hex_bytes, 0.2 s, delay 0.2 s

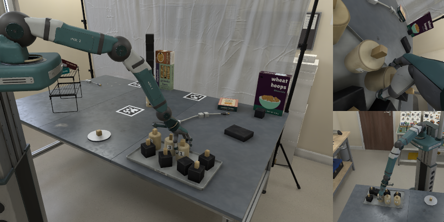R 93 663 1065, 14 95 -27, 70 10 70, 65, tips 15 5 124, 21 84 126, 4 84 125. Base. Camera 730, 1 39 92, 100 -1 0

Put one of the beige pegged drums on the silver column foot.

7987DF6BD8077FF7ED7BB800800800800800800800800800800800800
